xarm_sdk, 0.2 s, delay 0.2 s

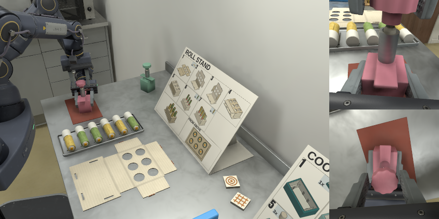R 389 127 1017, 1 -1 -100, -99 -11 -1, 47. L 388 117 922, 0 -97 -26, -100 0 0, 51. Base. Camera 537 -944 1610, 15 80 -58, 98 -19 -1
right.set_servo_cartesian([389.1, 127.3, 1017.3, -179.6, -0.5, -83.7])
right.set_gripper_position(362)
left.set_servo_cartesian([388.2, 117.0, 921.9, 179.4, -74.8, -89.7])
left.set_gripper_position(392)
base.move(0.0, 0.0, 0.0)

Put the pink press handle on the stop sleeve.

right.set_servo_cartesian([388.4, 127.7, 1017.2, -179.8, -0.4, -35.8])
left.set_servo_cartesian([388.1, 117.1, 922.1, 179.4, -74.9, -89.7])
left.set_gripper_position(315)
base.move(0.0, 0.1, 0.0)
